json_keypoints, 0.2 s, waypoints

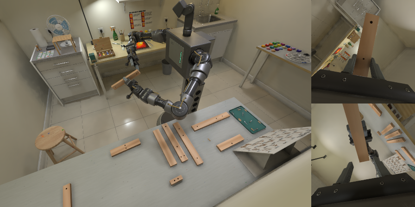R 460 -55 363, 19 98 -11, -51 0 -86, 60. L 558 -3 304, 19 -98 -11, 50 0 86, 39. Base. Camera 703 912 975, -27 -63 -73, -91 41 -2
{"right": {"points": [437.7, -172.5, 375.9, 480.5, -55.4, 397.3, 440.0, -55.4, 328.1]}, "left": {"points": [535.8, 113.8, 317.1, 573.4, -3.3, 329.9, 543.4, -3.5, 278.7]}, "base": [0.0, 0.0, 0.000]}

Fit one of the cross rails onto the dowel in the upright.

{"right": {"points": [443.0, -172.8, 373.9, 485.9, -55.7, 395.1, 445.1, -55.7, 326.1]}, "left": {"points": [540.8, 113.7, 314.8, 568.4, -3.5, 310.9, 558.0, -3.6, 293.3]}, "base": [-3.8, 0.0, 0.003]}
